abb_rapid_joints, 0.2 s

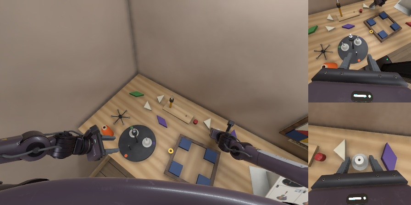R joints 28 51 -83 76 7 -35 -85, 502 -346 24, 62 -17 -77, -28 -96 0, 58. L joints 7 89 -60 129 -13 -4 -135, 316 197 212, 32 -56 -77, -87 -49 0, 47. Torso joints 931. Base. Camera 126 6 830, 57 5 -82, 8 -100 0
T_ROB_R: MoveAbsJ [27.9,50.7,-82.5,76.3,7.3,-34.9,-85.4], vmax, fine, tool0;
T_ROB_R: g_MoveTo 58.4;
T_ROB_L: MoveAbsJ [7.5,89.4,-59.9,128.8,-12.7,-4.5,-134.6], vmax, fine, tool0;
T_ROB_L: g_MoveTo 47.3;
Set_torso [930.6];
Set_base [0.0,0.0,0.0];

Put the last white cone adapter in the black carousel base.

T_ROB_R: MoveAbsJ [28.0,50.7,-82.6,76.4,7.3,-35.1,-85.5], vmax, fine, tool0;
T_ROB_R: g_MoveTo 18.4;
Set_base [0.0,-0.1,0.0];
